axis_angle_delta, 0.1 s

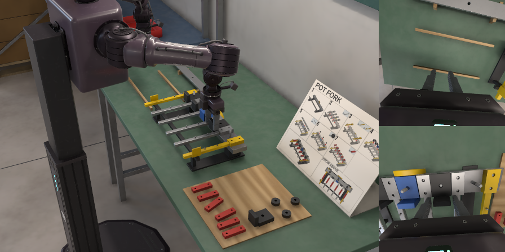R 415 -180 92, -1 0 -100, -8 -100 0, 53. L 404 373 149, 0 0 -100, 1 -100 0, 31. Base. Camera -396 -1476 1084, 40 73 -55, 87 -50 -3

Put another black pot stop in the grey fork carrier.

right position: 0.0 0.0 0.3; rotation: -0.69 0.73 -0.05 0.1; gripper: 5.3
left position: 0.0 0.0 0.0; rotation: 0.93 -0.35 0.10 0.1
base: 0.0 0.0 0.0
